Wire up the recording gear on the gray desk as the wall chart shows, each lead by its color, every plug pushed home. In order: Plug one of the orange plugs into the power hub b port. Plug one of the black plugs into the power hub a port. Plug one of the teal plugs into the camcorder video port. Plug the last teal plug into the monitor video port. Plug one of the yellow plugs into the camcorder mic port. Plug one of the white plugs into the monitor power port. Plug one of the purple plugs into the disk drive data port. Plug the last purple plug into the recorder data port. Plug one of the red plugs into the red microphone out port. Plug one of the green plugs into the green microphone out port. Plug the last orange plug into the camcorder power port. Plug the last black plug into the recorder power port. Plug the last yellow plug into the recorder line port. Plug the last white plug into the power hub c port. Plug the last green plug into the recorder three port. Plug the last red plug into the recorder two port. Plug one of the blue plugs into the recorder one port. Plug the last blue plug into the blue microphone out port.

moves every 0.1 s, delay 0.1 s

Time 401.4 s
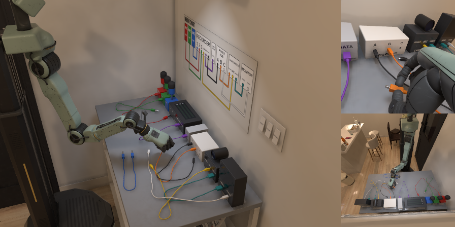C531 R491764591521593529589494454000t523541628i527567631m508554575r486551567e373748603

R514497483501515496500t503516492r500501500
R515497483500515496500
R514497483500514496500
R514497483500515496500
R514497483500515496500
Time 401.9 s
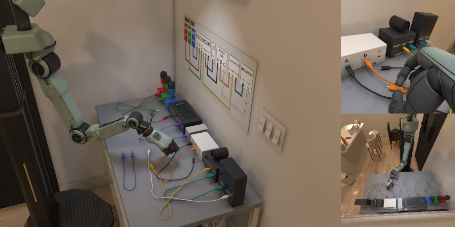C531 R499762581535591523572489432000t523541628i527567631m508554575r486552567e376747603

R515498484500514497500
R516499485499513497500
R516500486497512498500
R517501486496511500500
R518502486496511500500
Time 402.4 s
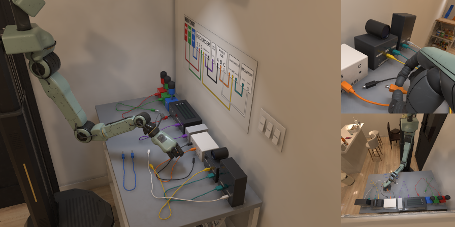C531 R508761571544589511552484416000t523541628i527567631m508554575r486552567e383745603

R518503487496511500500
R518503487496511500500
R518503487496510500500
R518503487496510500500
R518502487496511500500
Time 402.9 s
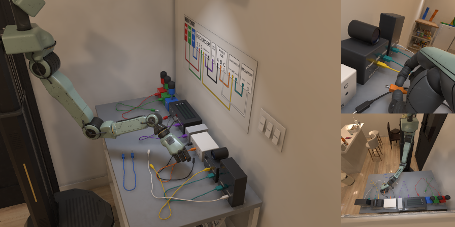C531 R519763563544590496535479409000t523541628i527567631m508554575r486552567e394739603

R519502488496510500500
R518504491497509500500
R517507494497508500500
R515509497
R513509500
